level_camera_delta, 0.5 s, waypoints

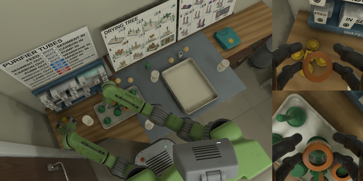R -186 1281 372, -13 99 3, 29 1 96, 48, tips 18 -32 147, 18 32 147, -18 32 146, -18 -32 146. L -456 1266 221, -43 74 51, 76 0 65, 48, tips 18 32 146, 18 -32 147, -18 -32 146, -18 33 146. Base. Camera 1397, 0 95 33, 100 1 0

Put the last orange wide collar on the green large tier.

R499527498500500500501t500501500i500500500m500495499r500505500 L499500500t500500500i500500500m500505499r500495500 B500500500
